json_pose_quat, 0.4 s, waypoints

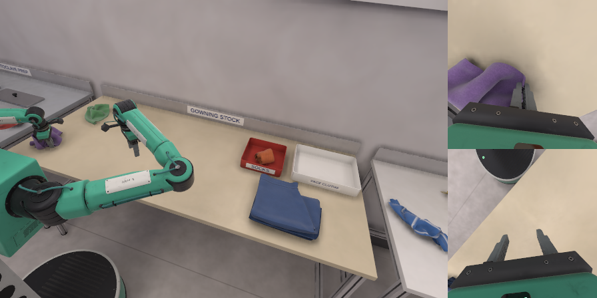R 468 -269 198, 1 1 -100, 59 81 1, 61. L 522 330 15, 9 6 -99, -78 -61 -11, 5. Base. Camera -236 -860 901, 76 18 -62, 29 -96 7
{"right": {"position": [0.468, -0.269, 0.198], "rotation": [0.002, 0.310, 0.951, 0.003], "gripper": 0.061}, "left": {"position": [0.522, 0.330, 0.015], "rotation": [0.047, -0.898, 0.437, -0.025], "gripper": 0.005}, "base": [0.000, 0.000, 0.000]}

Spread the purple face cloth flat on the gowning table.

{"right": {"position": [0.469, -0.269, 0.198]}, "left": {"position": [0.522, 0.329, 0.021], "rotation": [0.039, -0.897, 0.440, -0.021], "gripper": 0.000}}
